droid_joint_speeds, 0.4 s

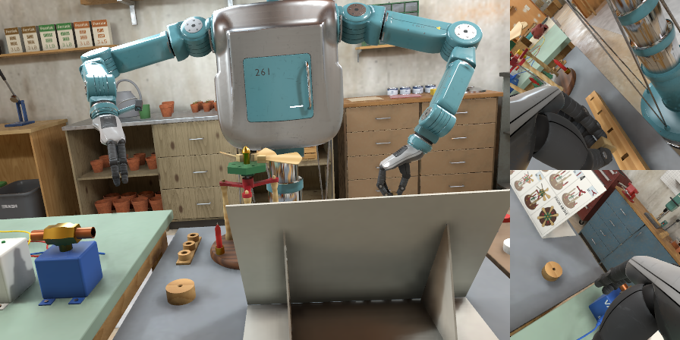R joints 41 77 -53 105 72 -42 7, 458 -379 243, 0 1 -100, 93 37 0, 96, tips 15 -12 123, 21 106 124, 4 106 125. L joints 48 73 -93 104 112 -35 -87, 271 298 91, 0 0 -100, 1 100 0, 8, tips 15 -36 124, 21 -59 125, 4 -59 125. Torso joints 418. Base. Camera 1400 2 469, -97 -7 -25, -5 100 -8

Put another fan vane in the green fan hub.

[0.00, 0.00, 0.00, -0.01, 0.00, 0.00, -0.01, 0.00, 0.000, 0.000, 0.000, 0.000, 0.000, 0.000, 0.000, 0.000, 0.000, 0.25, -0.01, 0.06, 0.28, -0.35, -0.05, 0.73, 1.00, 0.000, 0.000, 0.000, 0.000, 0.000, 0.000, 0.000, 0.000, 0.000, 0.000, 0.000, 0.000, 0.000]
